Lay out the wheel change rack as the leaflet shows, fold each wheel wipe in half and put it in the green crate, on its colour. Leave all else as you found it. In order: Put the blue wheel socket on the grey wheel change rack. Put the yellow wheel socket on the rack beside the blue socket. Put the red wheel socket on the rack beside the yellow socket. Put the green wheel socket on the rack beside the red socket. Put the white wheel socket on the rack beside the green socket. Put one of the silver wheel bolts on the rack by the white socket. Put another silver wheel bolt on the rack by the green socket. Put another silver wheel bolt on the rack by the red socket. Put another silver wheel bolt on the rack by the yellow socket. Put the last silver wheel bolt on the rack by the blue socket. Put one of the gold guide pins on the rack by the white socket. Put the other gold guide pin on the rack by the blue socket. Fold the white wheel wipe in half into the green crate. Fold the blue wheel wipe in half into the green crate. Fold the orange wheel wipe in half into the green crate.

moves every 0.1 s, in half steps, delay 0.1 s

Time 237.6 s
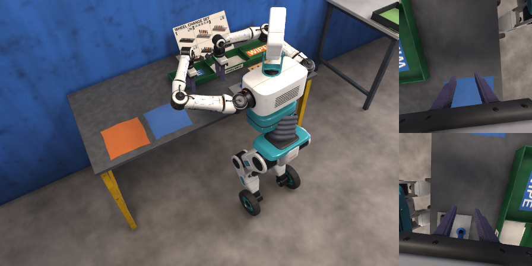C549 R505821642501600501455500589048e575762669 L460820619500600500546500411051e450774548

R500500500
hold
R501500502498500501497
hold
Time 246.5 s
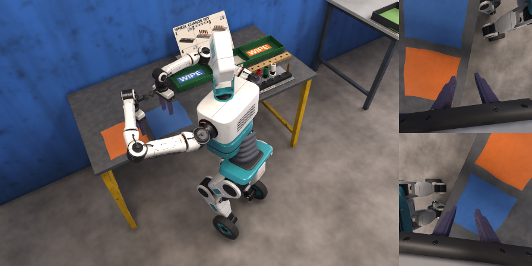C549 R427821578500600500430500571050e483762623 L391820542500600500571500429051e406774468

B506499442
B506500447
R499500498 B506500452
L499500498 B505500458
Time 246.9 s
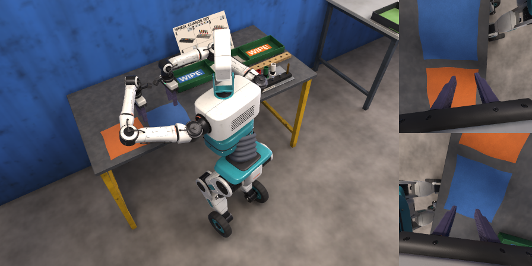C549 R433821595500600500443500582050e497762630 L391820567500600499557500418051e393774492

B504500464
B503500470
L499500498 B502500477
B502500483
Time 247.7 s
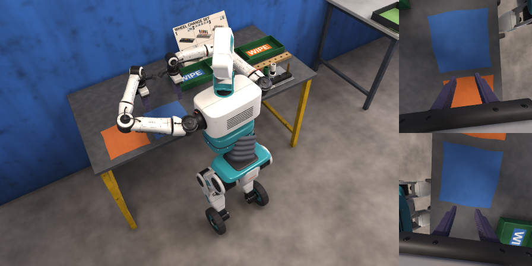C549 R440821608500600500455500589050e509762634 L394820584500600500546500411051e386774513

hold
R500502500 L500502500
R500514500 L500516500
R503530501 L501532502
R504548503 L504548504
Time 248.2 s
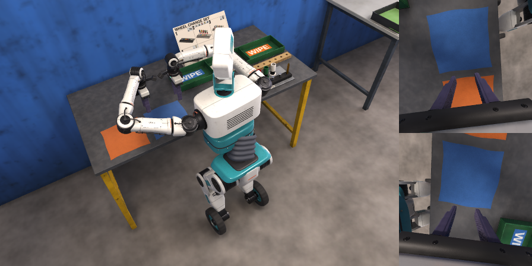C549 R440823607501600500455500589050e509763634 L394823584500600500546500411051e385775513

R504560503 L504560504
R504570503 L504568503
R504574504 L503572501
R504572503 L503572501502502499500
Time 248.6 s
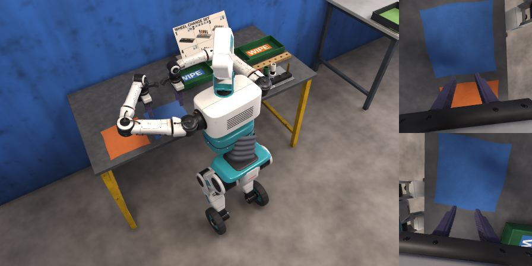C549 R441837608501600500455500589050e509768638 L395836585500600500546500411051e385779512

R502566499 L504566503
R501556497 L504556503
R502546499 L503548501
R500538500 L500540500
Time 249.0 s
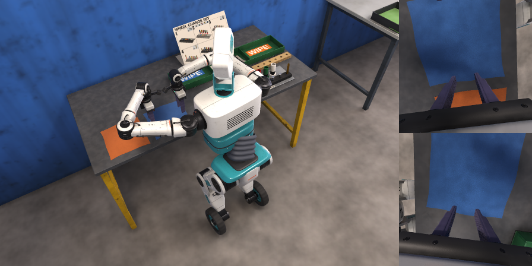C549 R441851608501600500455500589050e508775640 L396850585500600500545500411051e384784511

R500532500 L500532500e500502500
R500522500 L501522502
R500512500 L501512502
R500506500 L500508500
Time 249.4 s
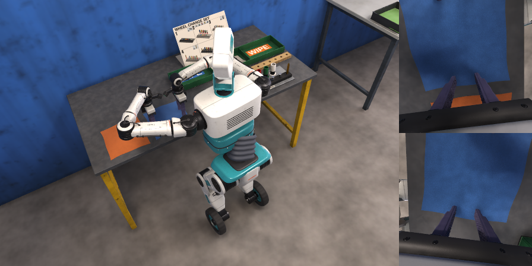C549 R441857608501600500455500589050e508779640 L396857586500600500545500411051e384785511

hold
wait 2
R500502500 L500500500
R500504500 L500504500
R500508500 L500508500
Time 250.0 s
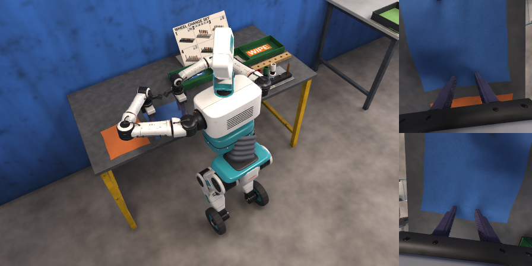C549 R441857608501600500455500589050e508779640 L396857585500600500545500411051e384786511

R500508500 L500508500
R500508500 L500508500
R500508500 L500508500
R500510500 L500510500
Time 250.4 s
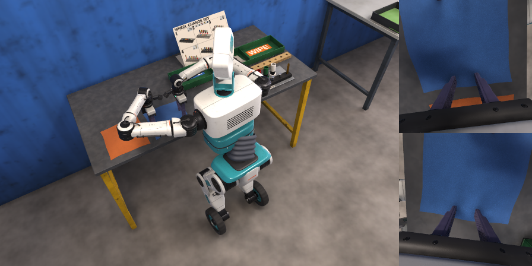C549 R441859608500600500455500589050e508780640 L396859585500600500545500411051e384786511

hold
R500508500500500500495 L500510500500500500494
hold
R500508500500500500495 L500508500
hold
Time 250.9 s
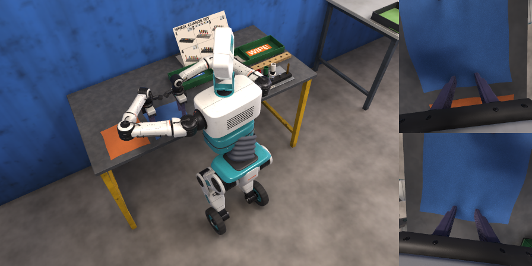C549 R441859608500600500455500589046e508780640 L396859585500600500545500411051e384786512

hold
hold
R499508503500500500494 L498508501499500498494
hold
hold
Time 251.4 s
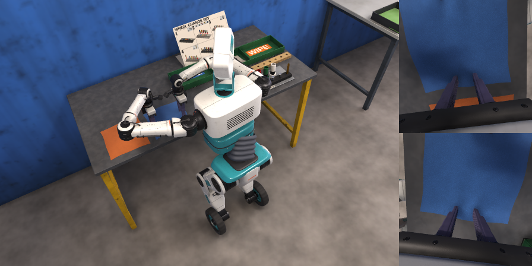C549 R441859608500600500455500589040e508780641 L396859585500600500545500411040e384786512

hold
R499508503500500500494 L500508500500500500495
hold
hold
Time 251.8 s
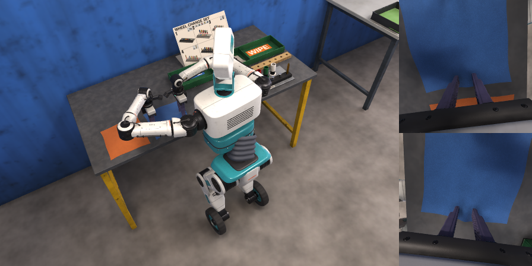C549 R441859608500600500455500589035e508780641 L396859586500600500545500411036e384786512

hold
R500508500500500500494 L500508500499500498494
hold
hold
L500510500
